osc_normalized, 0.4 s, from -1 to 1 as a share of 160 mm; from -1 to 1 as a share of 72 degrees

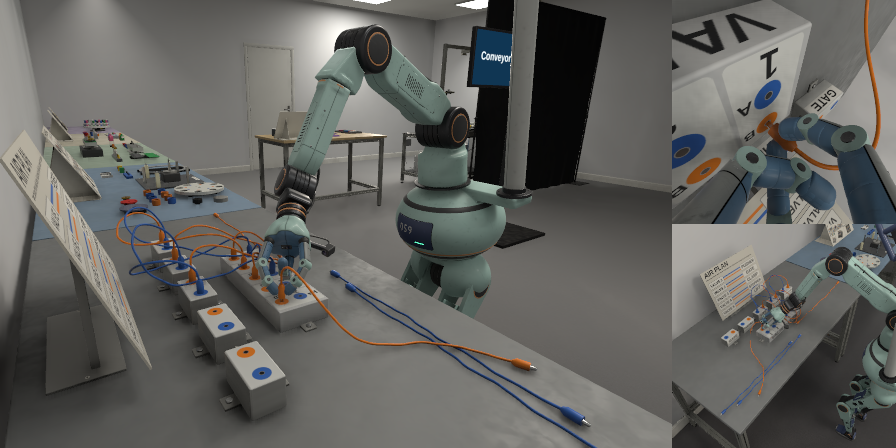R 620 238 63, 47 66 -58, 34 47 82, 18, tips 0 29 102, 10 -2 142, -12 -1 143. Base. Camera 904 837 390, -53 -80 -30, -83 55 1

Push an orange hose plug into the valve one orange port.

[-0.005, -0.004, -0.034, 0.000, 0.000, 0.000, 0.79, 0.000, 0.000, 0.000, 0.000, 0.000, 0.000, 0.000, 0.000, 0.000, 0.000, 0.000, 0.000]
